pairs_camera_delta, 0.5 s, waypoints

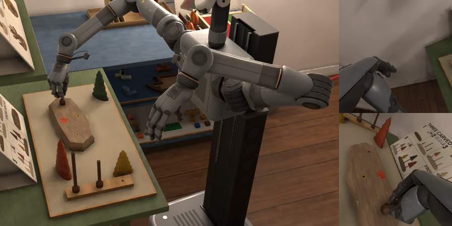R -454 -78 2084, -5 81 59, -37 54 -76, 4, tips 17 34 123, 24 54 124, 6 53 124, -14 43 56. L -13 36 1433, -5 81 59, 72 -38 58, 96, tips 17 13 122, 29 -106 123, 6 -107 125, -18 -107 121. Camera 1297, 5 -80 -59

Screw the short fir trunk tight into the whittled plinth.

R: position x=-1 y=+1 z=+0 rotation rx=+3.2 ry=-46.7 rz=-34.8 grip=+16 thumb thumb_x=-1 thumb_y=-8 thumb_z=+0 index index_x=+1 index_y=+11 index_z=+0 middle middle_x=+0 middle_y=+10 middle_z=+0 ring ring_x=+0 ring_y=-2 ring_z=+5 | L: position x=-1 y=+1 z=+0 rotation rx=+0.0 ry=+0.7 rz=+0.4
